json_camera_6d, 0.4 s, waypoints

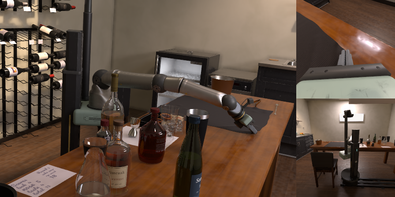R 533 164 1848, 66 65 39, 30 25 -92, 2. Base. Camera 1331, 8 -97 -24
{"arm": {"position": [0.533, 0.164, 1.848], "rotation": [0.690, -0.723, 0.033, 0.301, 0.246, -0.921], "gripper": 0.002}, "base": [0.000, 0.000, 0.000]}

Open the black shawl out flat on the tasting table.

{"arm": {"position": [0.534, 0.153, 1.845], "rotation": [0.692, -0.721, 0.028, 0.293, 0.246, -0.924], "gripper": 0.000}, "base": [0.000, 0.000, 0.000]}
